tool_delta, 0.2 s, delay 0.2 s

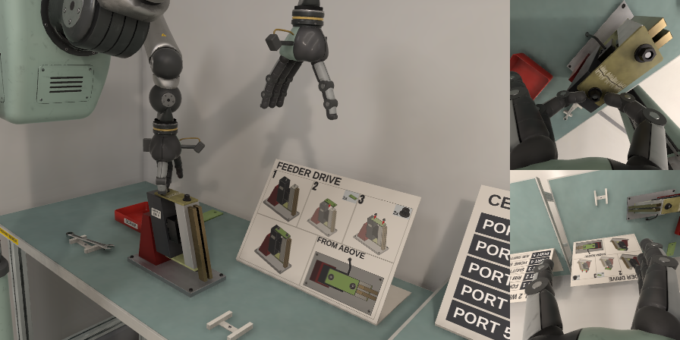R 96 127 904, 0 100 0, -71 0 70, 126, tips 0 -75 145, 23 74 147, 0 74 147, -23 74 147. L -204 390 1111, 0 100 0, 1 0 -100, 24, tips 0 22 129, 23 -103 129, 0 -20 130, -23 -101 130. Base. Camera 598, 2 28 96, 100 -6 0

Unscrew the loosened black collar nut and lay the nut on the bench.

R500500500500500500500 L500500500500500500487t500493500i500500500m500505500r500498499 B500500500
